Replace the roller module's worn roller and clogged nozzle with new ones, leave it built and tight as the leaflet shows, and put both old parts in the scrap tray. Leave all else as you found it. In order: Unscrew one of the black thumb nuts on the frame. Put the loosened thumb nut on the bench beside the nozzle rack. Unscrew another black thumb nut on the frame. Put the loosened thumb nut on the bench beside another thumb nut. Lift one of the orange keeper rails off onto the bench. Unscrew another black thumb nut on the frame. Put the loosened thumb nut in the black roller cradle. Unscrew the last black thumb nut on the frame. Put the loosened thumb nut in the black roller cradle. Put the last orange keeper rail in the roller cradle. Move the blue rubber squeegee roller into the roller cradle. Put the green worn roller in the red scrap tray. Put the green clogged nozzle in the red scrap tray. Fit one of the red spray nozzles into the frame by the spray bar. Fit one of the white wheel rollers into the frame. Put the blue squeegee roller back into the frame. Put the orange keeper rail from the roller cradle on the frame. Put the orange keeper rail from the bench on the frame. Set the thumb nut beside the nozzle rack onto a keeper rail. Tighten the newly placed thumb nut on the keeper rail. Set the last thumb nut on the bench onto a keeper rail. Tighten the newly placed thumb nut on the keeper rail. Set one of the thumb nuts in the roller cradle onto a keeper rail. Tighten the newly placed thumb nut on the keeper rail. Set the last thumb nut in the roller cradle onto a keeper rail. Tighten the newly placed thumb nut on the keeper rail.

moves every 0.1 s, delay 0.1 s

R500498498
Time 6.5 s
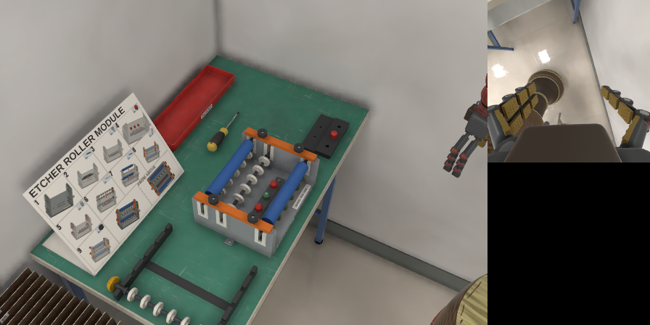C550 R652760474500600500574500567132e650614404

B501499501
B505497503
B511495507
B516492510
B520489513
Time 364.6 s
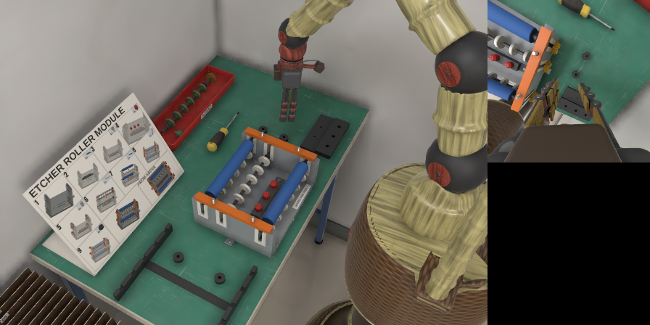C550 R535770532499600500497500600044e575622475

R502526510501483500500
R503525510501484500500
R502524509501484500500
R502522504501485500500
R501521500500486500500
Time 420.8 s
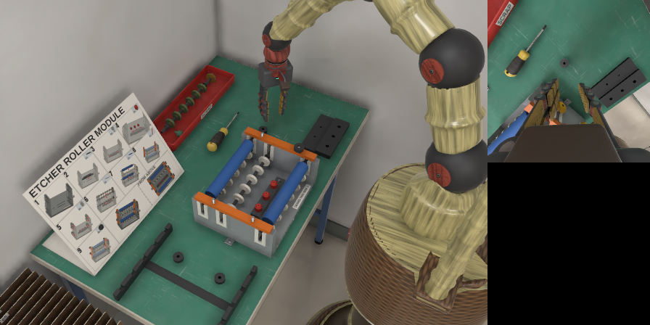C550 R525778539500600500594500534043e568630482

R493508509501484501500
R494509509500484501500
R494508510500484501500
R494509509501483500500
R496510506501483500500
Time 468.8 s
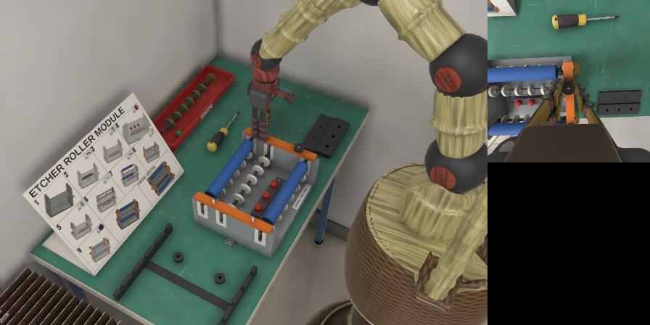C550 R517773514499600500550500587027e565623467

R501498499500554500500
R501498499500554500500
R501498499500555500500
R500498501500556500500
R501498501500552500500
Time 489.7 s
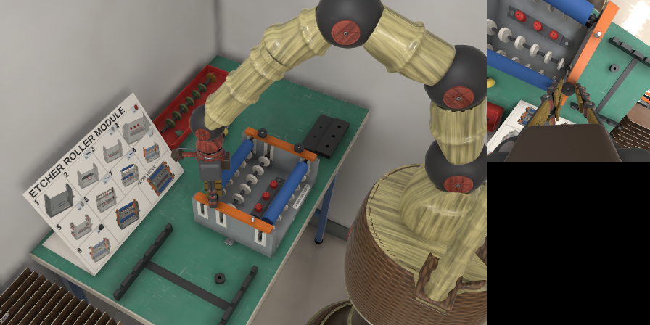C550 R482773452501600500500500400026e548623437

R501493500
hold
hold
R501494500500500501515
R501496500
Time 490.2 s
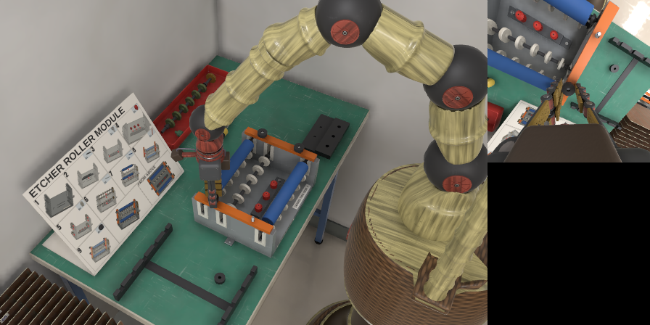C550 R482773452501600500501500400026e548623436

hold
hold
hold
R502499501500496500500
R502499501500478500500
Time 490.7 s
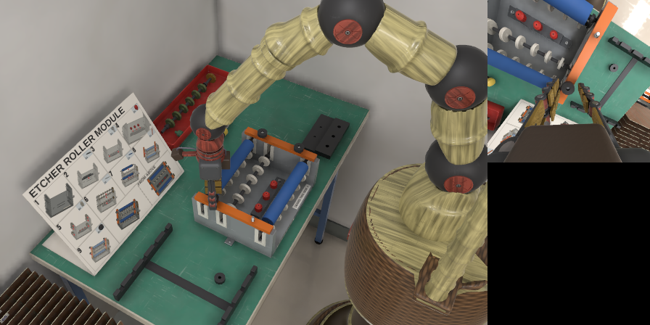C550 R482772452500600500501500400042e549623436

R502499500500460500500
R502499500500451500500
R502498500500449500500
R502498500500449500500
R502498500500449500500
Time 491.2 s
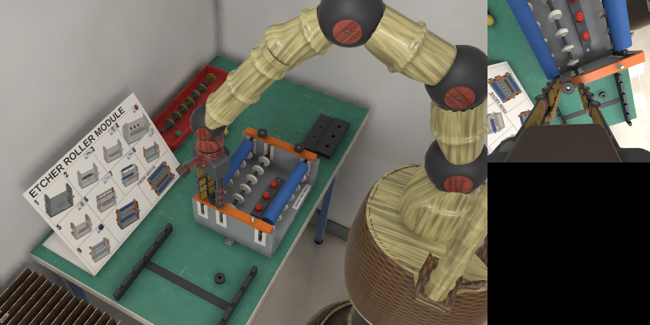C550 R482772452500600500572500431042e549623436

R502499501500450500500
R501499501500450500500
R501498500500449500500
R501498500500449500500
R502498500500449500500
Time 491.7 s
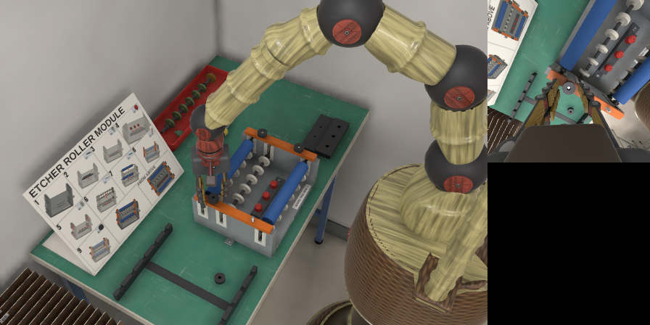C550 R482772452500600501598500519042e548623436

R502498501500449500500
R502498501500450500500
R502498501500450500500
R501498500500449500500
R501499500500449500500
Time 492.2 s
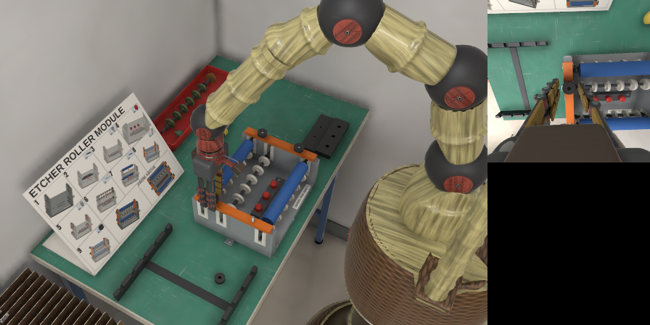C550 R483772452500600500541500591042e549623436

R501499501500450500500
R502498501500450500500
R502498500500449500500
R501498500500449500500
R501499500500449501500
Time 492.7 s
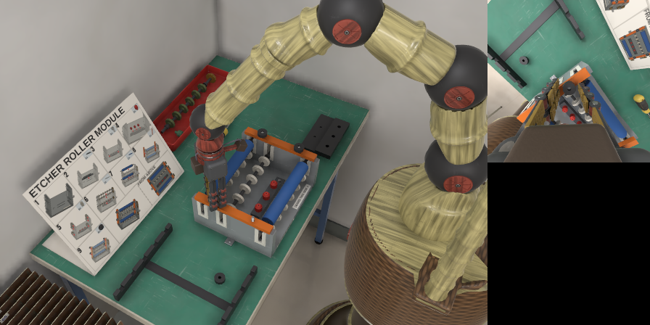C550 R482772452500600500449500586042e548623436

R501498500500449501500
R502498501500450500500
R502498501500450500500
R501499500500449500500
R501498500500449500500
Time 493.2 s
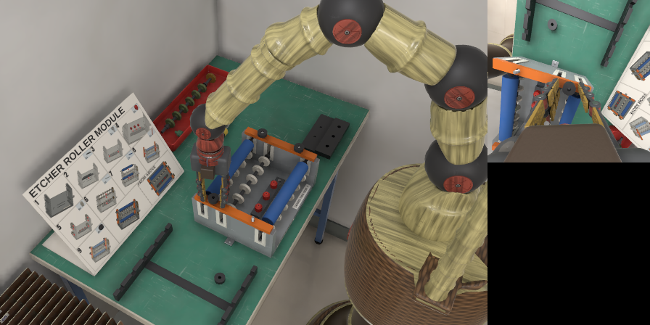C550 R482772453500600499400500507042e549623436

R502498500500449500500
R502498500500449500500
R502498500500450501500
R501498501500453501500
R501498501500471500500
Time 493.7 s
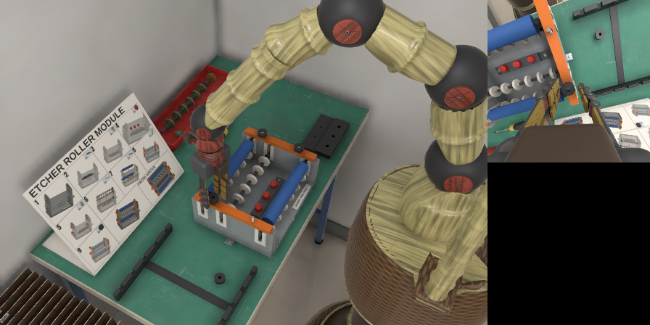C550 R482772452500600500436500423042e549623436

R501499500500490500500
hold
R502498500500500500476
hold
hold
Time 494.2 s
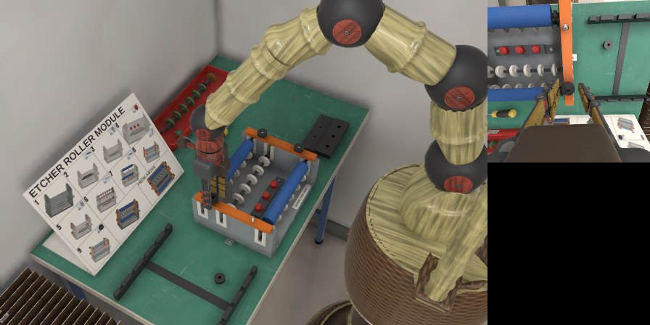C550 R482772452500600500451500413042e549623436

hold
hold
hold
hold
hold
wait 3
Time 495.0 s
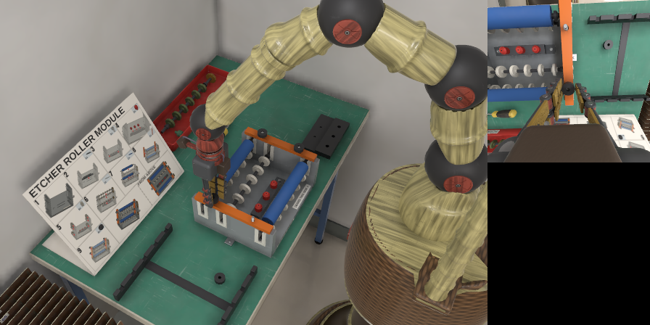C550 R482772452501600500451500413028e549623436

hold
hold
hold
hold
hold
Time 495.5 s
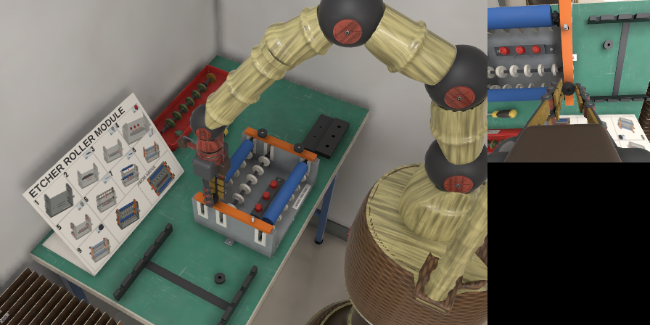C550 R482772452501600500451500413027e549623436

R501498500500521500500
R501498500500543500500
R501498500500550500500
R501498500500550500500
R502498500500551500500
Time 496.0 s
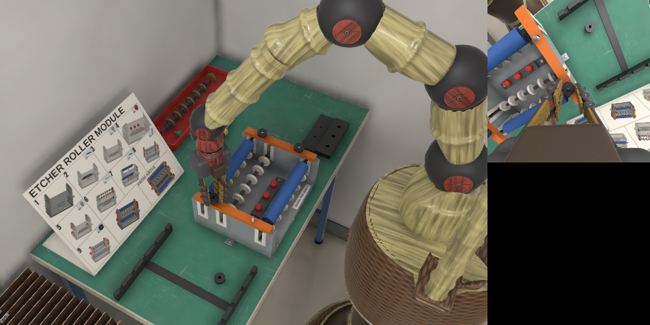C550 R482772452500600500410500456027e548623436

R502498500500551500500
R502498500500551500500
R502498500500551500500
R502498500500551500500
R503498500500551500500
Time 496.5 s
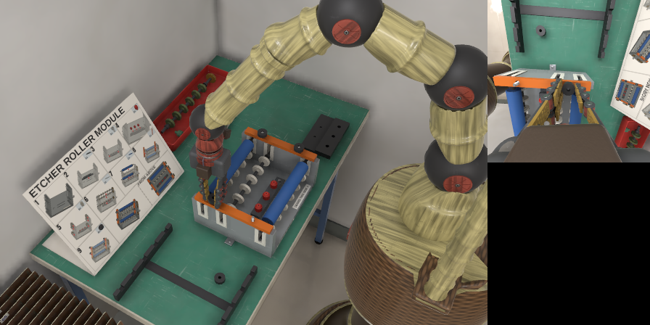C550 R482772453500600500412500548027e548623436

R503498500500551500500
R503498500500551500500
R503498499500551500500
R503498499500551500500
R503498499500550500500
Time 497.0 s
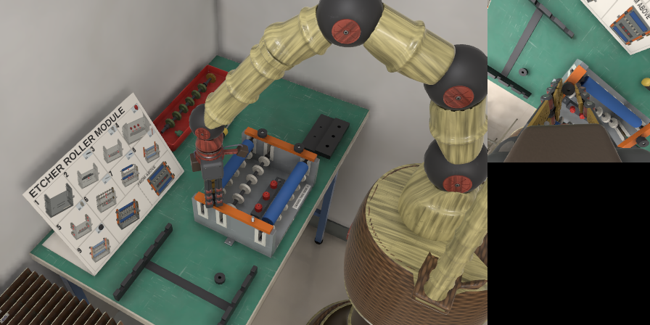C550 R482772453499600500490500599027e548623436

R503498499500550500500
R503498499500551500500
R502498498500551500500
R502498498500551500500
R502498498500551500500
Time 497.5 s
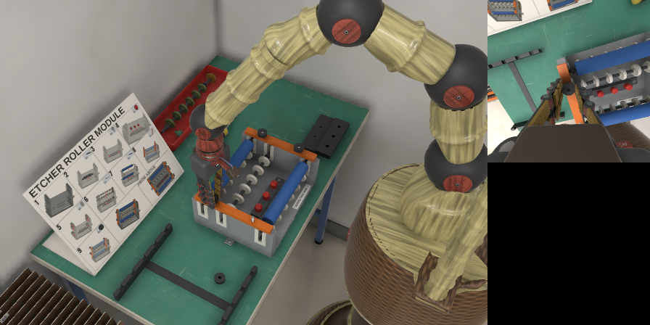C550 R482772453500600501575499566027e548623436

R502498498500551500500
R501498498499551501500
R501498498499550501500
R501498498499550500500
R501498498499551501500
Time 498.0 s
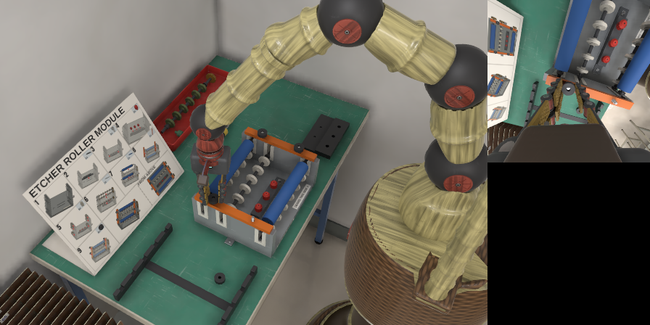C550 R482772452501600501597500476027e548623436

R501498498500551501500
R501498498500551501500
R501497499500551501500
R501497499500551501500
R501497499500547501500
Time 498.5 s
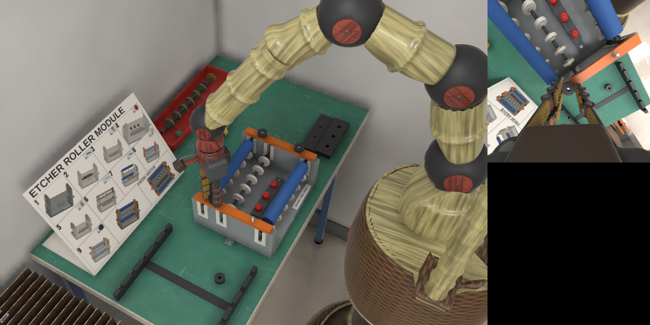C550 R482772452501600501545500410027e548623436

R501497499500529501500
R501497499500510501500
hold
hold
R501497500500500500515
hold
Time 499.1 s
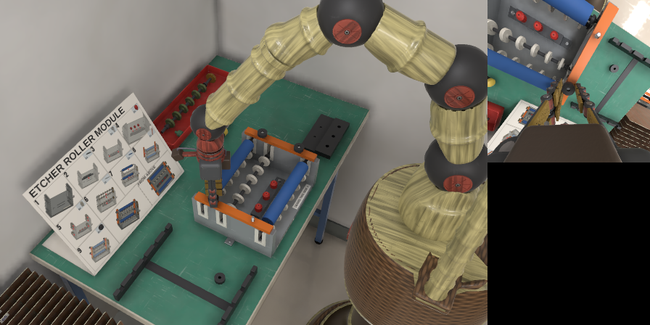C550 R482772452501600500501500400027e549623436

hold
hold
hold
hold
R501499501
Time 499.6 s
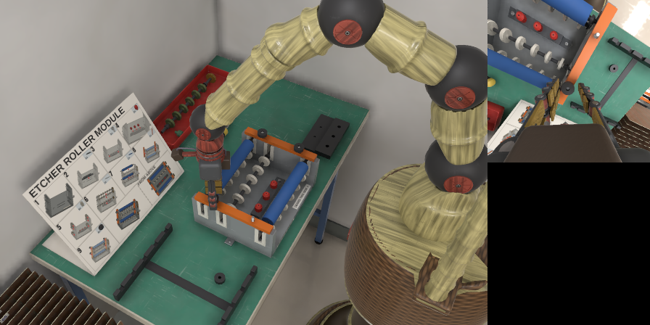C550 R482772452501600500501500400042e549623436

R501500500
R501499500500488500500
R502499500500468500500
R502498501500454500500
R502498501500450500500
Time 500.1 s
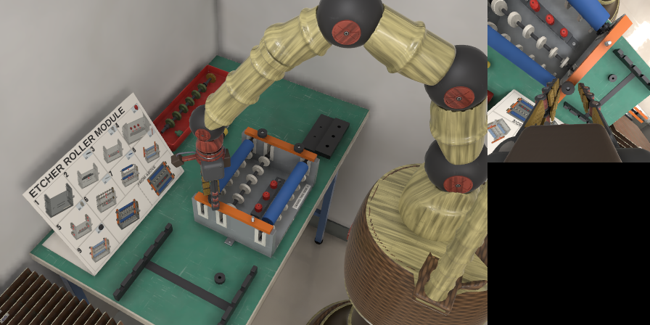C550 R482773452501600500532500405042e548623436

R501498500500449500500
R502499500499449500500
R502498500499449500500
R501498501500449500500
R501498501500450500500
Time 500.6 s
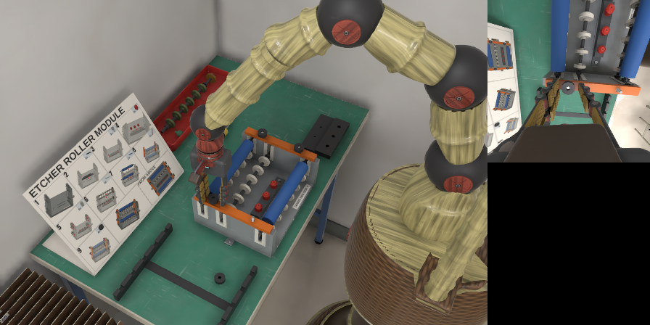C550 R482773452501600500593500463042e548623436

R502498500500450500500
R502498500500449500500
R502499500500449500500
R501499501500449500500
R501498501500450500500
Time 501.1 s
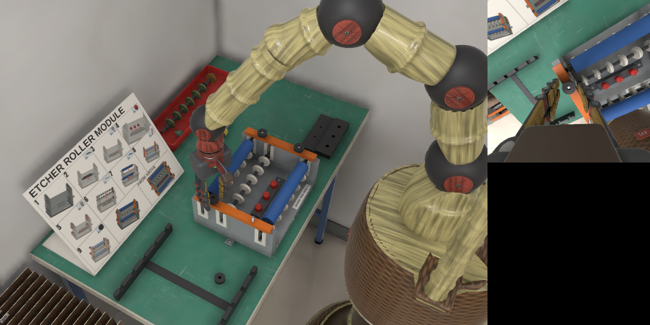C550 R483773452500600501578500562042e548623436

R501498501500450500500
R502498500500449500500
R502498500500449500500
R501498500500449500500
R501499500500449500500
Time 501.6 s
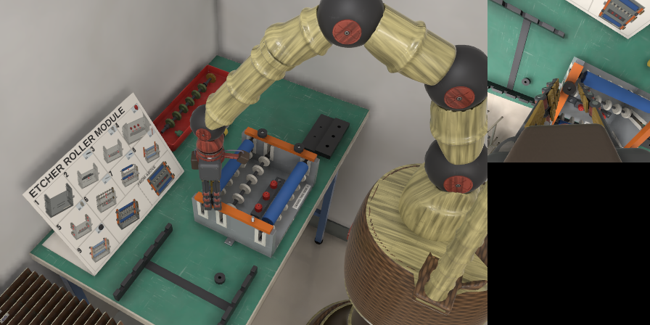C550 R483772452499600500503500600042e548623436

R501499500500450500500
R501498501500450500500
R502498501500449500500
R502498500500449500500
R502498500500450500500
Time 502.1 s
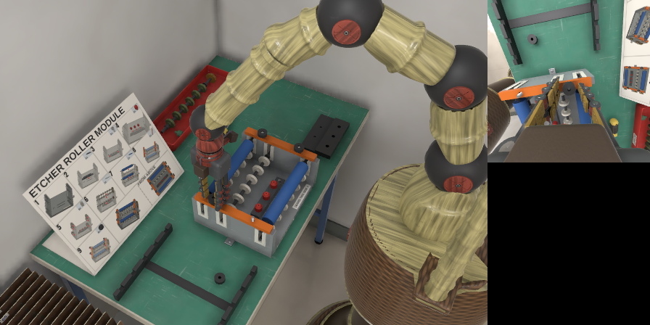C550 R482773453500600500415500552042e548623436

R501498500500450500500
R501498501500449500500
R501498501500449500500
R502499500500449500500
R502499500500449500500
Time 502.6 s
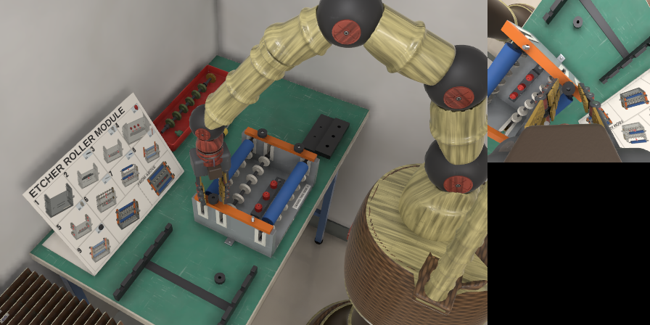C550 R482772453500600500408500460042e548623436

R502498500500450500500
R501498501499461500500
R502498501499481500500
hold
hold
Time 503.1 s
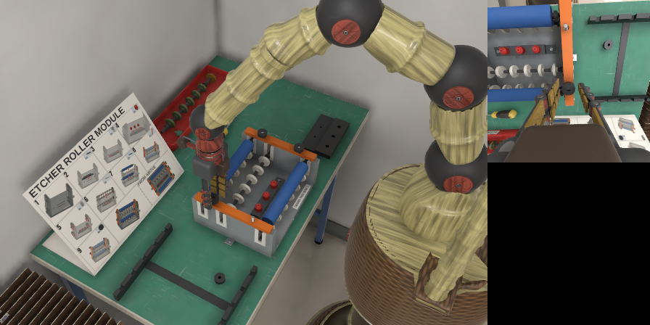C550 R482772452501600499451500413042e548623437

R501498500500500501476
hold
hold
hold
hold
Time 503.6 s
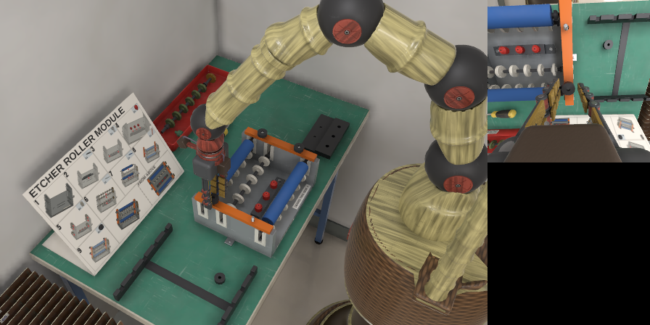C550 R482772452500600499451500413040e548623437

hold
hold
hold
hold
hold
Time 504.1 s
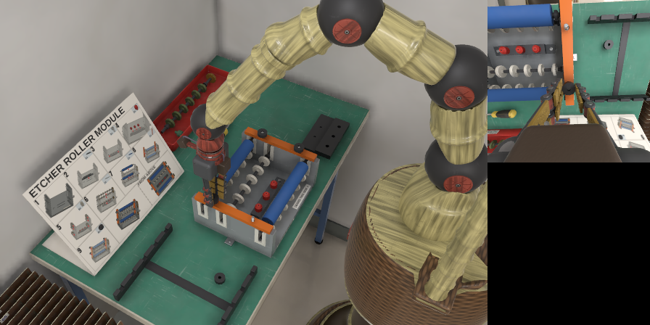C550 R482772453500600499451500413027e548623437

hold
hold
R501499499500522500500
R501499499500543500500
R501499500500550500500
R501499500500551500500
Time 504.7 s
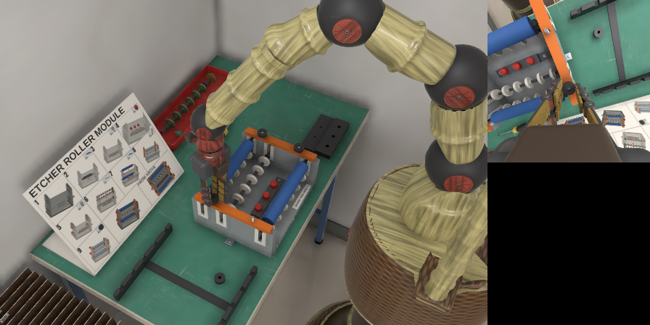C550 R482772453500600499421500439027e548623436

R501499500500552500500
R501499500500552500500
R501498500500551500500
R501498500500551500500
R501498500500551500500
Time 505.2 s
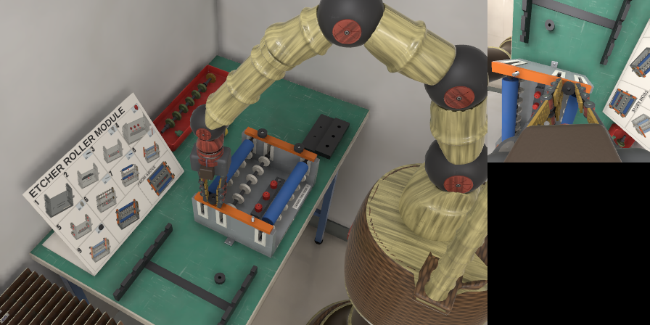C550 R482772453499600500405500530027e548623436

R502498500500551500500
R502498500499551500500
R502498500499551500500
R502498500500551500500
R502498500500551500500
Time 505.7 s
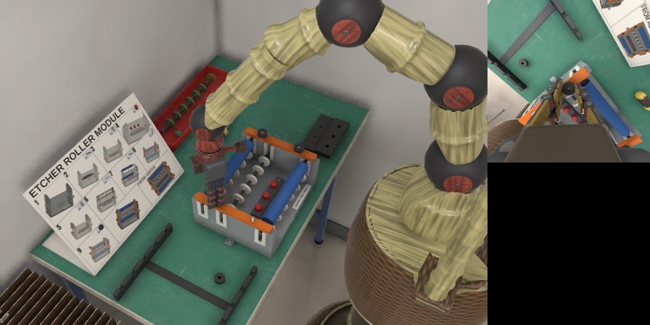C550 R482773453499600500471500596027e548623436

R502498499500551500500
R502498499500550501500
R502498499499550501500
R502498499500551500500
R502498499500551500500
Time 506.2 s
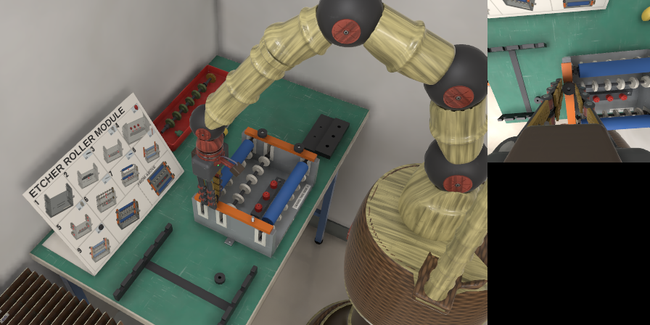C550 R482773452500600501561499579027e548623436

R502498499499551500500
R502498499500551501500
R502498499500551501500
R502498499499551500500
R502498499499551500500
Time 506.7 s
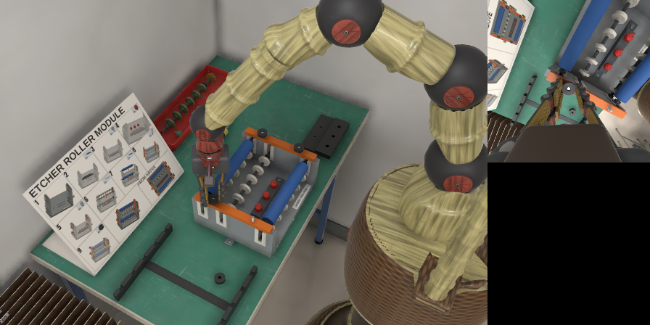C550 R482773452500600501600500495027e548623436

R502498499499551501500
R502498499499551501500
R501498499500551501500
R501498499500551501500
R501498499500551501500
